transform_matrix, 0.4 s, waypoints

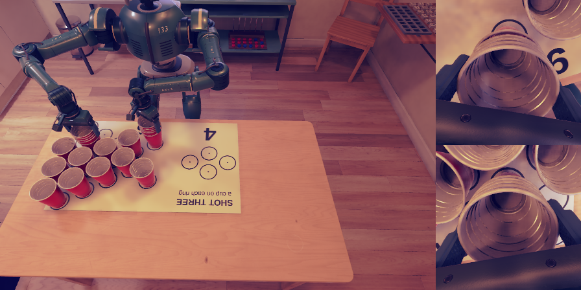R 457 -270 145, 0 0 -100, 0 -100 0, 93. L 405 -5 145, -1 0 -100, -58 -82 1, 94. Base. Camera 1108 296 975, -58 0 -81, -1 100 1
right matrix: 1.000 -0.005 -0.001 0.457 -0.005 -1.000 0.003 -0.270 -0.001 -0.003 -1.000 0.145; gripper: 0.093
left matrix: 0.817 -0.577 -0.006 0.405 -0.577 -0.817 -0.003 -0.005 -0.003 0.006 -1.000 0.145; gripper: 0.094
base: 0.000 0.000 0.000

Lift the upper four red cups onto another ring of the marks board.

right matrix: 1.000 -0.005 -0.001 0.456 -0.005 -1.000 0.002 -0.270 -0.001 -0.002 -1.000 0.242; gripper: 0.091
left matrix: 0.801 -0.599 -0.006 0.413 -0.599 -0.801 0.006 0.006 -0.008 -0.001 -1.000 0.261; gripper: 0.092
